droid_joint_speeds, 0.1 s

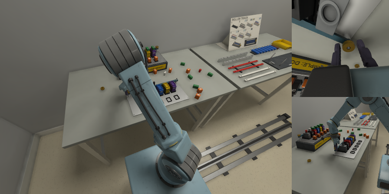R joints -31 36 -32 106 10 54 112, 548 69 63, -1 -1 -100, -65 76 0, 38. Torso joints 453. Base. Head -20 50. Camera 13 158 616, 60 -23 -77, -35 -94 0

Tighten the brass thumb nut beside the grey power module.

[0.45, -0.07, 0.66, -0.09, -0.39, -0.08, -1.70, 0.47, 0.000, 0.000, 0.000, 0.00, 0.00, 0.00]
